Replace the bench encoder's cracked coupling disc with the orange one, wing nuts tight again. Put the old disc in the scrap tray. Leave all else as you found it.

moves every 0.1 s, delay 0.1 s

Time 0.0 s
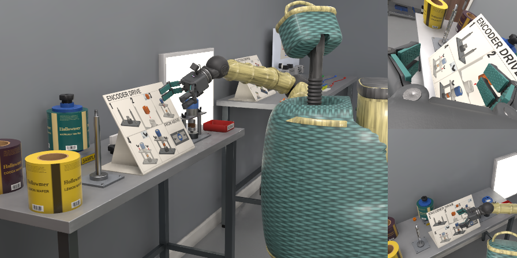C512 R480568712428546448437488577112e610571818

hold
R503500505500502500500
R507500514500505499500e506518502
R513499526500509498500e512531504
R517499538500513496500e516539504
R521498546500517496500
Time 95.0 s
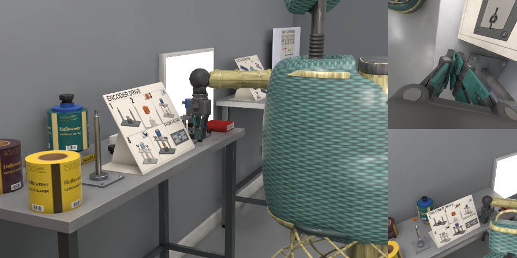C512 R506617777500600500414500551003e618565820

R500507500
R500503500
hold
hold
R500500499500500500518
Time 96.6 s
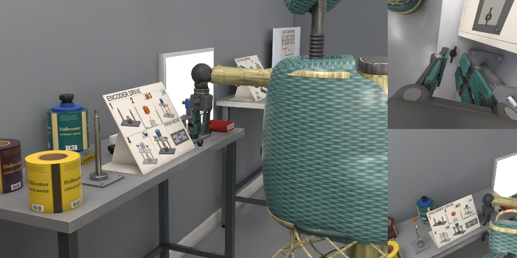C512 R507605779499600500414499551024e619565820

R508445509
R509443510
R509443511500501500500
R507445511
R498453512497499502500
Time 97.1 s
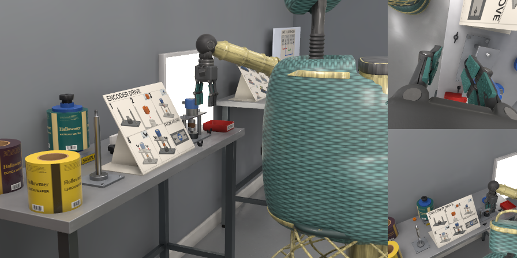C512 R512575785499600499414499552050e619561820

R488464514493498505500
R474479517487496508500
R461492519483495512500
R451501520480494516500
R446506521479494518500
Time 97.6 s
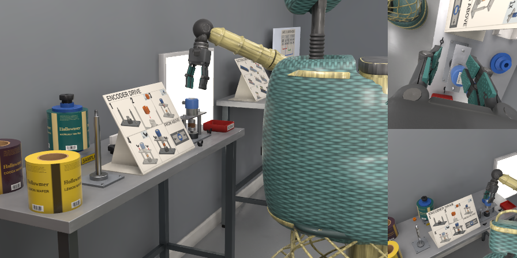C512 R496565794483595473411497545050e616557820

R444507522479494520500
R444508521479495521500
R446510518480497519500e482498502
R448512514482499517500
R449519504483502512500
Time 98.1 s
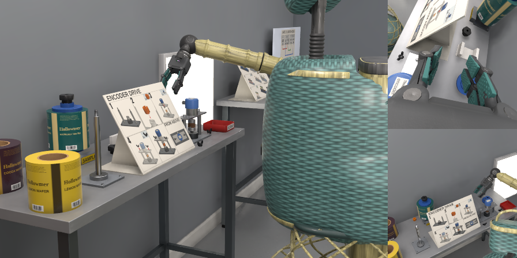C512 R464571804459565436410484541050e606554821

R454524493486505505500
R463527481490508498500
R470528475492509494500
R477523476495508493500
R483516481497506494500
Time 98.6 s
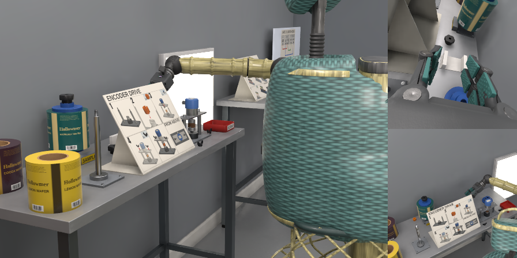C512 R448584796456557431415497553050e593551820

R491508488
hold
hold
R501501500
R501502501499500500500
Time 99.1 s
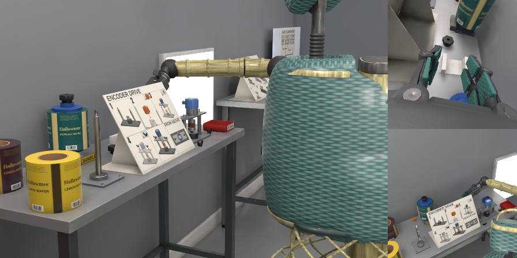C512 R446586792455558432416500555050e592551820

hold
R504499507500502500530
R508494513500506500500
R515487519500511500500
R522481526500515500500
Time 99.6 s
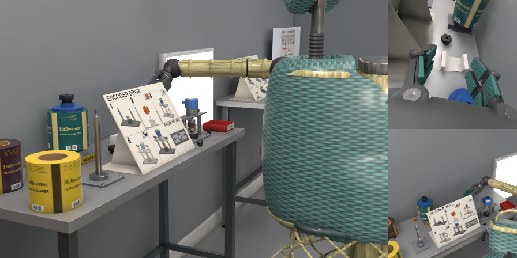C512 R451583800447558437424500564080e598553821

R529477530500519500500
R534477528500523500500
R538478519500526500500
R542481506500529500500
R543485494500530499500
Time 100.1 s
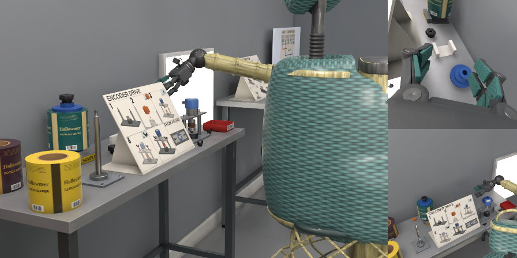C512 R471572811424557469462500593080e626571819

R542487485500530499500e544536485
R541488480500529499500e537529485
R543488476501530498500
R545489475500532498500
R542493477500534498500
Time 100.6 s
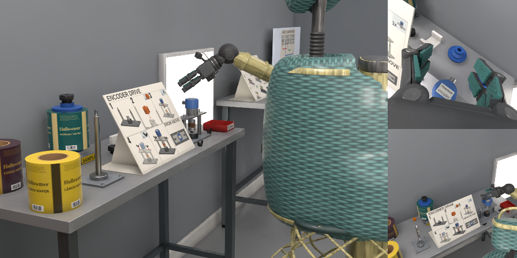C512 R493566804419558511514500599080e644586812

R536500480500535498500
R523512485500535499500
R511523492500534499500
R500532501501531499500
R492536509501526500500
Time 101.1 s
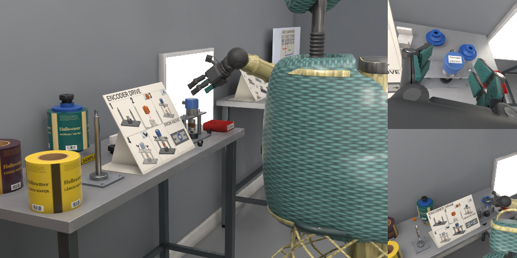C512 R503573797443556560573500568080e640580814

R488536516500518499500
R487530518500511499500
R487521516500505499500
R488515514
R490511511
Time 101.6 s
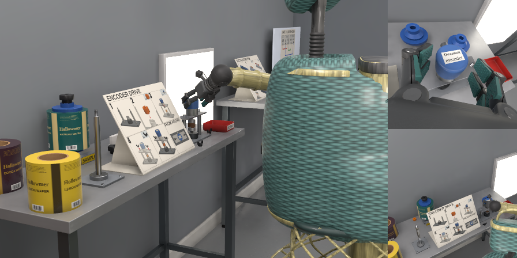C512 R497586806453556568582501557080e632574817

R493508508
R497504505
R500502502
hold
hold
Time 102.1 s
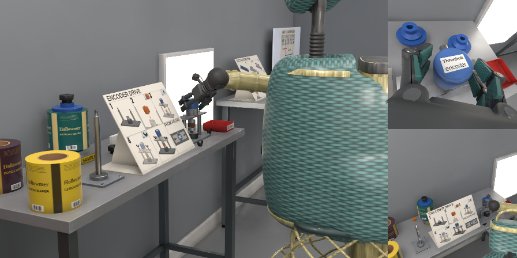C512 R496588808453556568582500557080e632574817

hold
hold
R499500499500500500484
R499500499500500500460
R499499499500500500460
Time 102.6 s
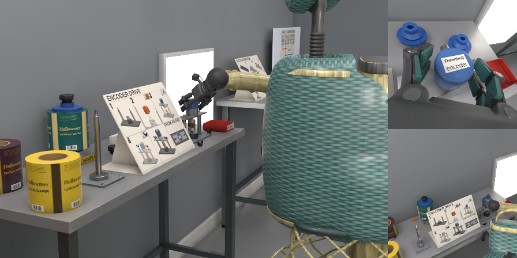C512 R495588808453556568582500557056e631574817

R500499499500500500460
R500499499500500500490
R500499499500500500490
R500499499500500500490
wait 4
R500497499
R500494499
R500489499
R500486499
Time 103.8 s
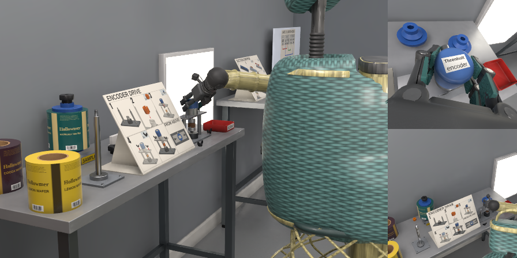C512 R495587808453557568582500557056e631573817

R499481500500499500500
R496477502500498500500
R490473507500493500500
R483471512500489499500
R475473516499484499500
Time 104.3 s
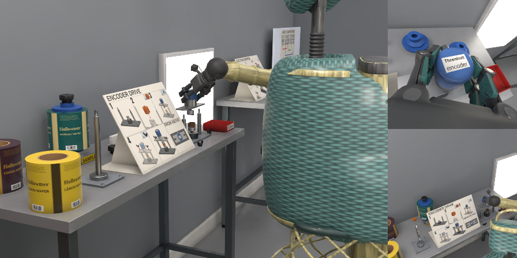C512 R491575811448558563576500564056e629572818

R467476516499479499500
R461484511499476500500
R457491504500475501500
R454500497501475501500
R451505492501474502500
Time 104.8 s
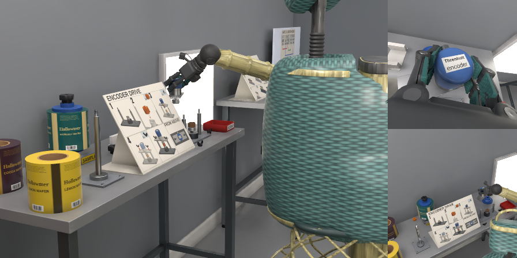C512 R472568816429560538547500588056e624567819

R450508489501474502500
R450509487501474502500
R450509487500474502500
R452509487500474502500e464482503
R457511482500475502500e463486502
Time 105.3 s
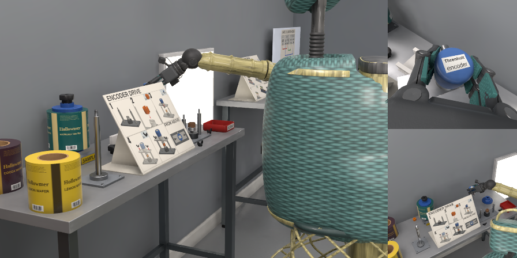C512 R444574810418558500500500600056e608557821

R464513476500477502500e464490501
R473516469501479501500
R482520462501481501500
R488521457500482501500
R492523456500483500500
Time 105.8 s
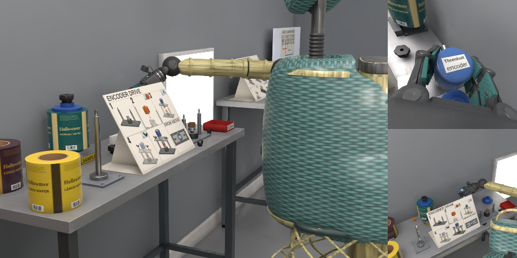C512 R428584792425556465457500590056e592554821

R495525463500487500500
R497527472500490500500
R499527483499493500500
R500526492
R500521496500499500500
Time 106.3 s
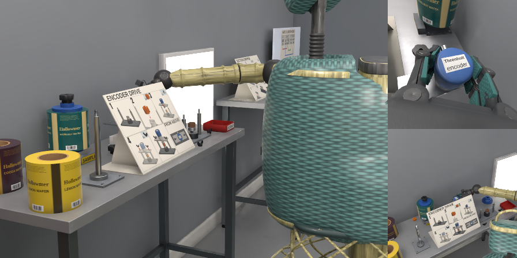C512 R427597780432556453443500582056e585556820

R501515497
R501509498
R501505499
hold
hold
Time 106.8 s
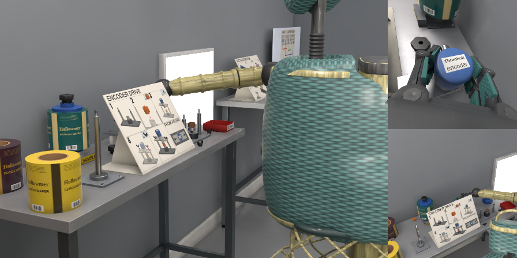C512 R427604779432556453443500582056e585558820

hold
hold
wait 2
R501498498
hold
hold
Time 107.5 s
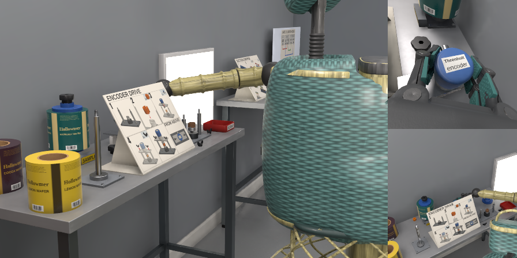C512 R427604779432556453443500582056e585558820

hold
R500499499500500500524
hold
hold
hold
R500500500
